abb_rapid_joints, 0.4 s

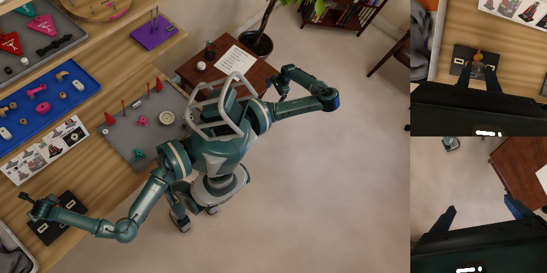R joints 44 137 -68 126 111 -62 90, 169 -518 226, 0 0 -100, 99 -17 0, 110. L joints 115 123 -95 82 -95 82 -27, 196 735 216, 39 11 -91, 26 -97 0, 30. Torso joints 372. Base. Camera -331 508 1553, 31 -36 -88, -54 -83 15
T_ROB_R: MoveAbsJ [43.6,137.2,-67.7,125.9,111.1,-61.9,90.0], vmax, fine, tool0;
T_ROB_R: g_MoveTo 110.0;
T_ROB_L: MoveAbsJ [114.9,123.1,-95.2,81.7,-95.1,82.1,-27.0], vmax, fine, tool0;
T_ROB_L: g_MoveTo 30.5;
Set_torso [372.4];
Set_base [0.0,0.0,0.0];

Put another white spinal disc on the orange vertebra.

T_ROB_L: MoveAbsJ [115.0,123.3,-96.1,81.7,-95.0,81.2,-27.2], vmax, fine, tool0;
T_ROB_L: g_MoveTo 0.0;
Set_base [-0.1,0.1,0.0];
